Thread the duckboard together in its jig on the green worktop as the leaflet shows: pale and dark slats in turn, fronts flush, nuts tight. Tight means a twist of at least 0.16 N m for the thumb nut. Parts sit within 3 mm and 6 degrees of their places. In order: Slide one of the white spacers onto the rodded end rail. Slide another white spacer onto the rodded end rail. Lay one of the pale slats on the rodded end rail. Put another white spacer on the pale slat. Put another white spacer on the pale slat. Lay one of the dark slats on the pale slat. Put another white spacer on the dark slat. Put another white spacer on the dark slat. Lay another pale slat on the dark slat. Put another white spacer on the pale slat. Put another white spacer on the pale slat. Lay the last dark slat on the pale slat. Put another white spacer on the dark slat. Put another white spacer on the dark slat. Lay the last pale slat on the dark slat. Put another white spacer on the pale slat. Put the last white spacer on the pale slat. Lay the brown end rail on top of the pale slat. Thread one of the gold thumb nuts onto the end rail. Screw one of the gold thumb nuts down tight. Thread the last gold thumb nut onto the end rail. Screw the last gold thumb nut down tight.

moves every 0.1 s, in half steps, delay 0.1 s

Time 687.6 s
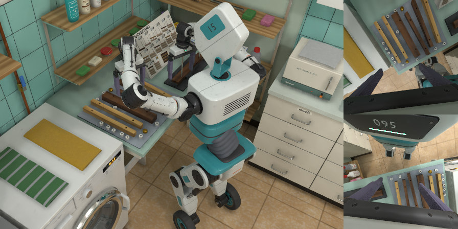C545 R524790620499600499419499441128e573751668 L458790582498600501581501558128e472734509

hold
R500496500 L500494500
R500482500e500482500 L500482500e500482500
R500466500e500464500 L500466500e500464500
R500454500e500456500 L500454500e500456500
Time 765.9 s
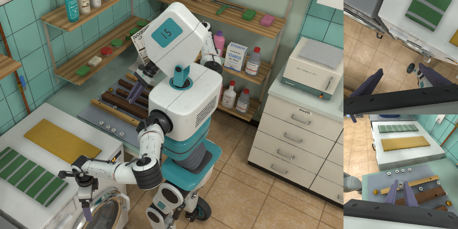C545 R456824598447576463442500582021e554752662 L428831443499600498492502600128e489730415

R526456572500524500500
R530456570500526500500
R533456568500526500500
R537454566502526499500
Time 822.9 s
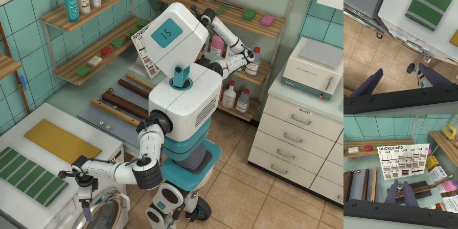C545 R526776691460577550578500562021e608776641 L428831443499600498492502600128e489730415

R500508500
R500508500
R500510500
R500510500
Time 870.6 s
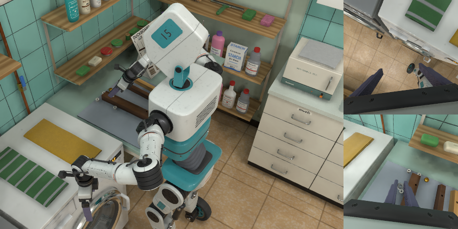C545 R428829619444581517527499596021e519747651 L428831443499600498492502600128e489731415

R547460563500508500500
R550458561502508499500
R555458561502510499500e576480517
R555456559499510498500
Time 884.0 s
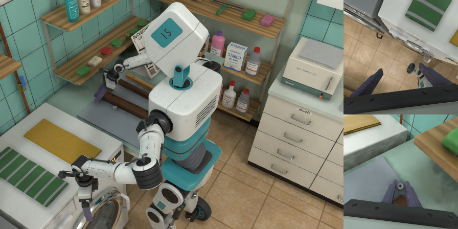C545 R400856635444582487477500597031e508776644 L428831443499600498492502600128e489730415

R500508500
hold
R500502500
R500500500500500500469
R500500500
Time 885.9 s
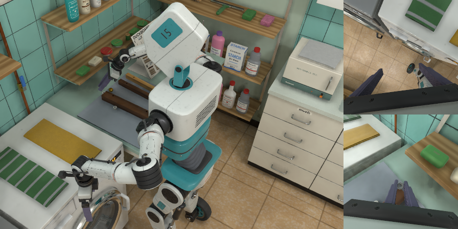C545 R409836639443582492486499599021e517760652 L428831443499600498492502600128e489730415

R565446523499520498500
R564446521500520500500
R564446524500520500500
R565444526499520498500
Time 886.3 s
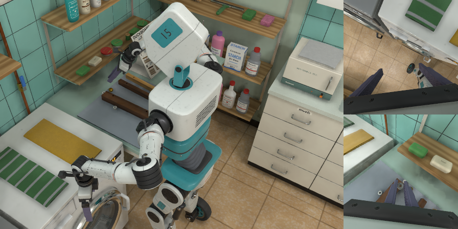C545 R423824644442581501501499600021e531749658 L428831443499600498492502600128e489730415

R567446527499518498500e568466508
R568446524499518498500
R570446523499520498500
R568444524501520497500
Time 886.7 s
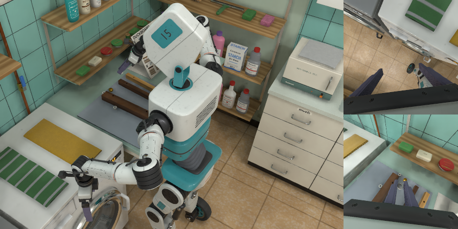C545 R438812649443581509515500599021e547742660 L428831443499600498492502600128e489731415

R566444525501520497500
R565444526499520498500
R567446527499520498500
R568446528500520500500
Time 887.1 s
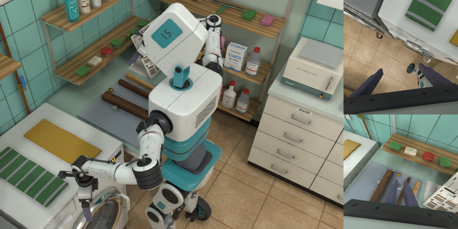C545 R453799655445582517530500595021e562740660 L428831443499600498492502600128e489731415

R567444529502520499500e559500490
R568442531501520497500
R567440529499520498500
R568440528499520498500
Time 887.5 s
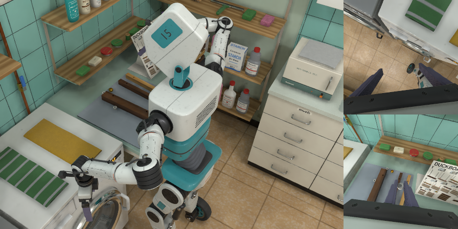C545 R467787661448581526544500590021e576741658 L427831443499600498492502600128e489731415

R570442527501520497500
R570444527501520497500
R567446529499520498500
R562450537499520498500
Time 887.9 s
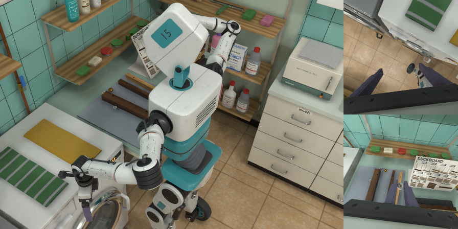C545 R481776666452581532556500583021e586744655 L428831443499600498492502600128e489731415

R551466552501518497500
R541482571501516497500
R538496582499516498500
R539502583500516500500
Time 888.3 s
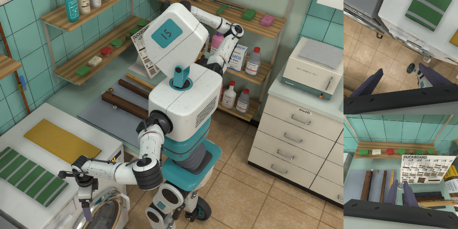C545 R493768679458582538567500574021e590748654 L428831443499600498492502600128e489731415

R542502584502516499500
R546500582502516499500
R548502579502516499500
R551504575503514501500
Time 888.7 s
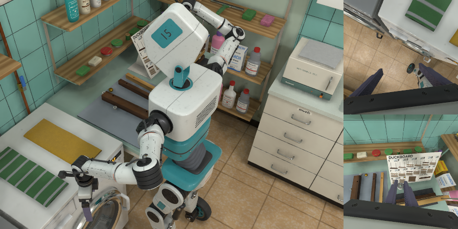C545 R503768698463582543575500566021e592752654 L428831443499600498492502600128e489731415

R554502573503514501500
R559502570500514500500
R563504568500514500500
R566502566502514499500
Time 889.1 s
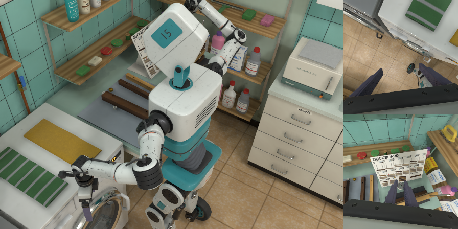C545 R514769712466582546581500558021e595755653 L428831443499600498492502600128e489731415

R569502562502514499500
R568504561502514499500
R570502560502514499500
R572502556500514500500
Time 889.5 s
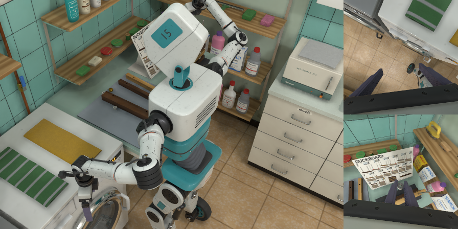C545 R530770727472582550587500549021e597758652 L428831443499600498492502600128e489731415

R574504551500514500500
R573504549502512499500
R571506545502512499500
R567508538502512499500
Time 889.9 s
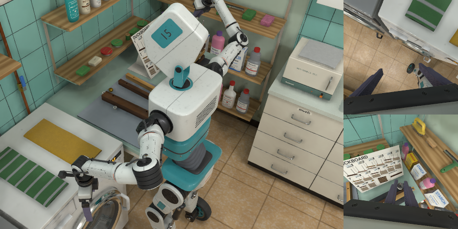C545 R545771737476582552591500542021e598759651 L428831443499600498492502600128e489731415

R551514526502508499500
R531520515500504500500
R514518508
R502514503
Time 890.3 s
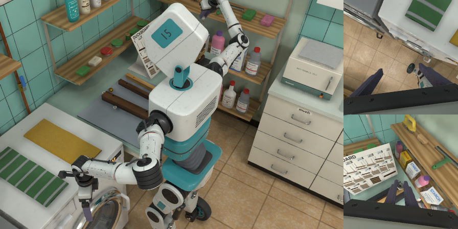C545 R556774744479582553593500536021e599760650 L428831443499600498492502600128e489731415

hold
hold
hold
R501502497
R503502498502500499500
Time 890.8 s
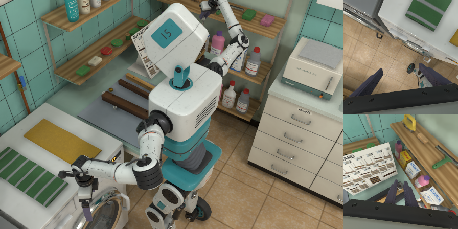C545 R556775744479582553593500536021e599761650 L428831443499600498492502600128e489731415

R503502498
R503504498
R502506499
R500506500
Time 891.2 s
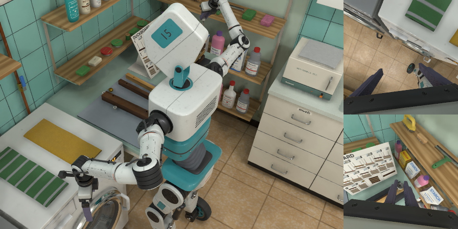C545 R557776744480582554593499536021e600762650 L428831443499600498492502600128e489731415

R498506501
R498508501
R498508501
R500510500
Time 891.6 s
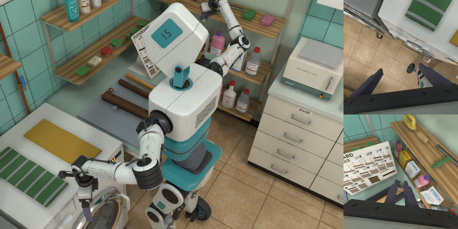C545 R557777744480582554593499536021e601762649 L428831443499600498492502600128e489731415

R500510500
R500512500
R502512499
R502512499
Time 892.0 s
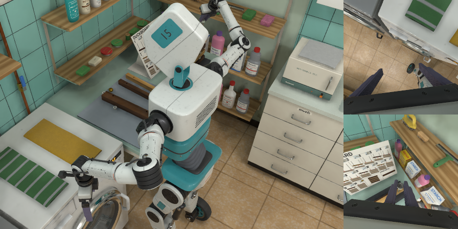C545 R557780744480582554593499536021e601763649 L428831443499600498492502600128e489731415

R500510500
R500506500
hold
hold
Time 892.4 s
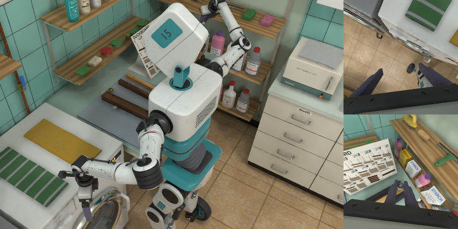C545 R557782744480582554593499536021e602764648 L428831443499600498492502600128e489731415

hold
R500506500
R500518500
R500532500
R500542500498500501500
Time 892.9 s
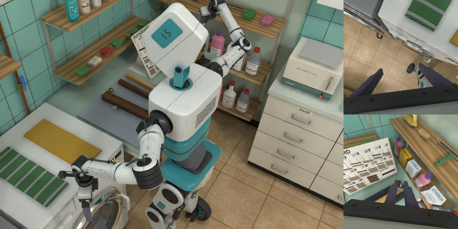C545 R557784744480582554593499536021e603765648 L428831443499600498492502600128e489731415

R500546500
R500546500500500500500
R500548500
R500548500
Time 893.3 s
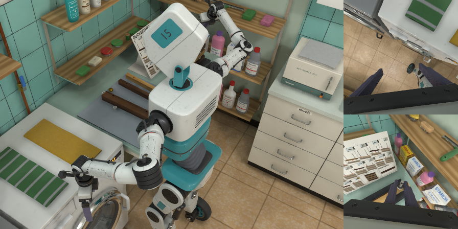C545 R557795744480582554593499536021e605767646 L428831443499600498492502600128e489731415

R500548500
R500546500
R502546499
R502546499
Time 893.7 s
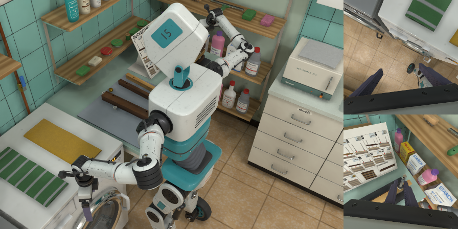C545 R557805744480582554593499536021e607769644 L428831443499600498492502600128e489731415

R500542500
R500532500
R499518498
R499506498
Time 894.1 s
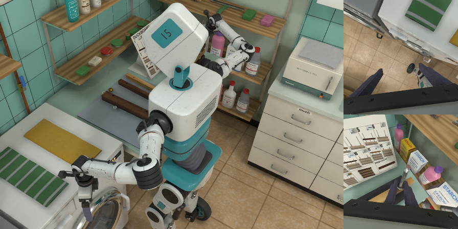C545 R557814744480582554593500536021e608770643 L428831443499600498492502600128e489731415

hold
hold
R500502500
R502502499500500500514
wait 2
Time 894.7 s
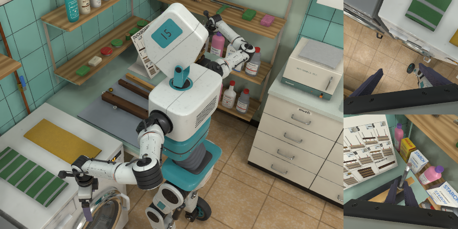C545 R557814744480582554593500536021e609770642 L428831443499600498492502600128e489731415

hold
R499500498
R503494489
R511488475
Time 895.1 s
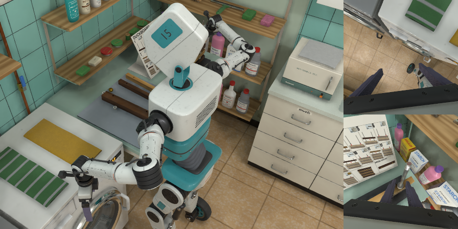C545 R557814743480582554593500536035e609770642 L428831443499600498492502600128e489731415

R517480461
R519476451
R516482459e519522476
R511490474
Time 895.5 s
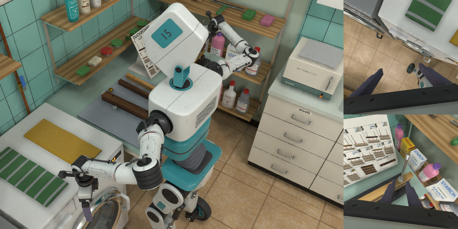C545 R560811737480582554593499536035e614773637 L428831443499600498492502600128e489731415

R503496489
R501498497
hold
hold
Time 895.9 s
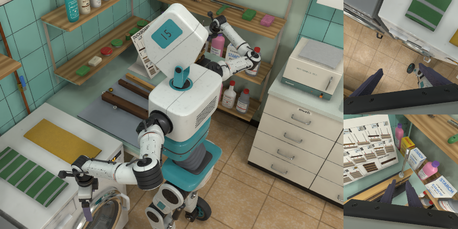C545 R562809732480582554593499536035e615776634 L428831443499600498492502600128e489731415

R489500481499498498500
R479498459499494498500
R471498436498490501500e515518473
R466500418498486501500
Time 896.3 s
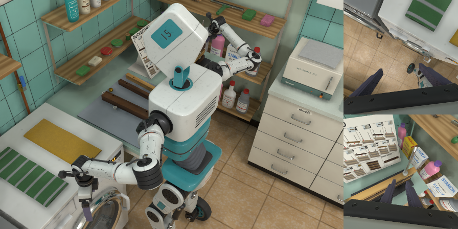C545 R559808726479582553592499538035e616776633 L427831443499600498492502600128e489731415

R462502411497486499500e518520467
R462506411497486499500
R459504413498484501500
R458502411497484499500e511514475
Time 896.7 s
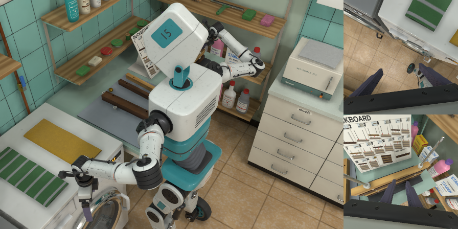C545 R550809707474582550588499548035e620781625 L427831443499600498492502600128e489731415

R459504413496486497500
R456506417495486498500e504506491
R450510422491486496500
R442514429490486494500
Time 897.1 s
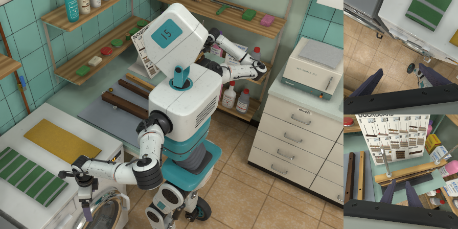C545 R541810688470584545582499557035e622783621 L428831443499600498492502600128e489731415

R439518431489488492500e481478540
R437518432488488491500
R436518430488488491500
R436518430488488491503
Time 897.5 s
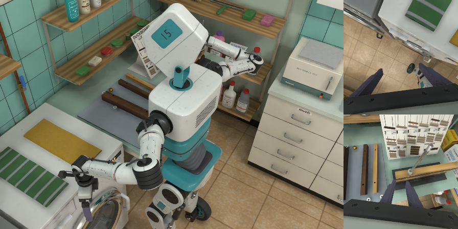C545 R527813673472589536577498564035e619777629 L428831443499600498492502600128e489731415

R437520436488488491500
R436524446488488491500
R430534461488490491500
R425540475487490489500
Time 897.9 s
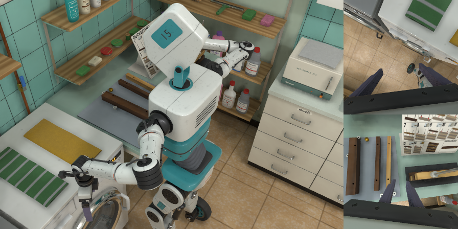C545 R515818661476593527571499570038e607767644 L428831443499600498492502600128e489731415

R419542486486490487500e394446561
R417542487486492487500
R417542487489492488500
R420542487489492488500e385472527
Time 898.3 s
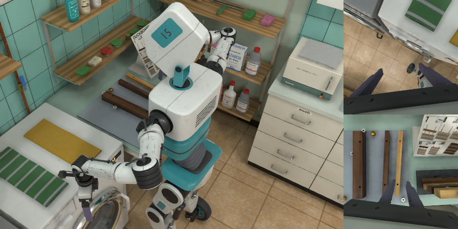C545 R495828656485598515566499575038e584756658 L428831443499600498492502600128e489730415

R421542489489492488500
R423542488489490488500
R424544487489490488500
R429542491490492490500
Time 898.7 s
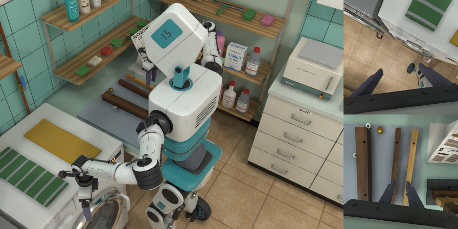C545 R478838653495600505561499580038e557752662 L428831443499600498492502600128e489731415

R449544494493494492500
R470548499
R488540502499500498500
R497526502500500500500
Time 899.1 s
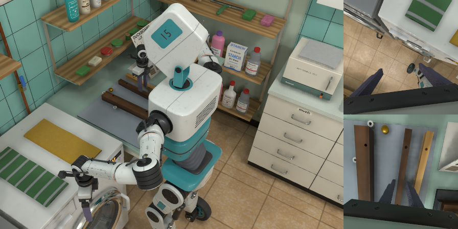C545 R468848652501600500558499582038e540756661 L427831443499600498492502600128e489731415

R500512500
hold
hold
R501510502
